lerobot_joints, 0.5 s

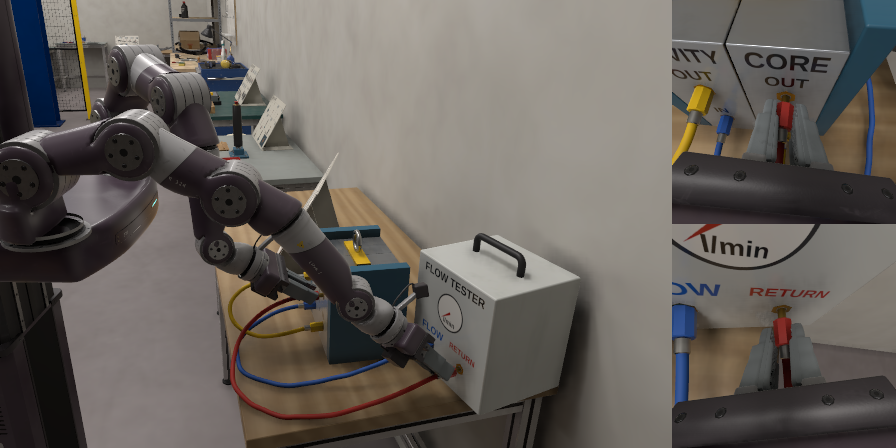R joints -1 75 30 36 -4 -9 150, 721 -179 68, 74 2 -67, 39 -82 41, 17. L joints -47 42 49 79 70 -51 158, 475 -13 134, 79 23 -57, 18 -97 -15, 17. Torso joints 858. Base. Camera 495 -993 674, 3 93 -37, 100 -2 2
{"right_j1.pos": -0.7, "right_j2.pos": 75.1, "right_j3.pos": 30.0, "right_j4.pos": 35.9, "right_j5.pos": -3.9, "right_j6.pos": -9.1, "right_j7.pos": 149.9, "right_grip.pos": 19, "left_j1.pos": -46.7, "left_j2.pos": 42.2, "left_j3.pos": 48.5, "left_j4.pos": 79.2, "left_j5.pos": 69.7, "left_j6.pos": -51.4, "left_j7.pos": 158.1, "left_grip.pos": 18, "t1.pos": 857.7, "forward.pos": 0.0, "left.pos": 0.0, "turn_left.pos": 0.0}

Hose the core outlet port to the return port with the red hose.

{"right_j1.pos": -1.8, "right_j2.pos": 83.1, "right_j3.pos": 22.9, "right_j4.pos": 29.1, "right_j5.pos": 0.2, "right_j6.pos": -3.2, "right_j7.pos": 146.4, "right_grip.pos": 0, "left_j1.pos": -43.3, "left_j2.pos": 44.2, "left_j3.pos": 47.0, "left_j4.pos": 76.5, "left_j5.pos": 67.9, "left_j6.pos": -49.7, "left_j7.pos": 155.7, "left_grip.pos": 0, "t1.pos": 857.6, "forward.pos": -0.2, "left.pos": -0.1, "turn_left.pos": 0.0}
